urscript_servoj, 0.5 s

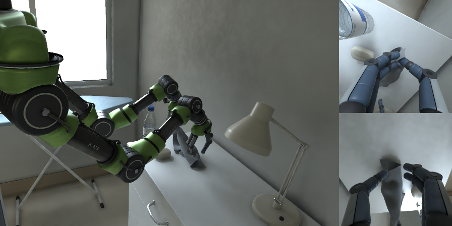R joints -19 38 81 -13 -82 -162, 699 -30 1042, -1 0 -100, -100 1 1, 34, tips 0 -26 146, 12 25 146, -12 25 146. L joints -5 36 89 -14 -87 -162, 701 198 1062, 0 0 -100, 96 30 0, 0, tips 0 16 144, 12 1 145, -12 2 145. Torso joints 661. Camera 90 -843 1633, 45 81 -39, 89 -45 8
servoj([-0.3385, 0.6700, 1.4151, -0.2278, -1.4282, -2.8345]) # right
rq_move(186) # right
set_thumb([0.000, -0.026, 0.146]) # right
set_index([0.012, 0.025, 0.146]) # right
set_middle([-0.012, 0.025, 0.146]) # right
servoj([-0.0812, 0.6271, 1.5583, -0.2453, -1.5258, -2.8339]) # left
rq_move(255) # left
set_thumb([0.000, 0.016, 0.144]) # left
set_index([0.012, 0.001, 0.145]) # left
set_middle([-0.012, 0.002, 0.145]) # left
set_torso([0.661])

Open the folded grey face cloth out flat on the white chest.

servoj([-0.3997, 0.7235, 1.1760, -0.2655, -1.2684, -2.7393]) # right
rq_move(185) # right
set_index([0.012, 0.025, 0.147]) # right
set_middle([-0.012, 0.025, 0.147]) # right
servoj([-0.0820, 0.6149, 1.5319, -0.2464, -1.4884, -2.8239]) # left
set_thumb([0.000, 0.013, 0.143]) # left
set_index([0.012, 0.002, 0.144]) # left
set_middle([-0.012, 0.005, 0.144]) # left
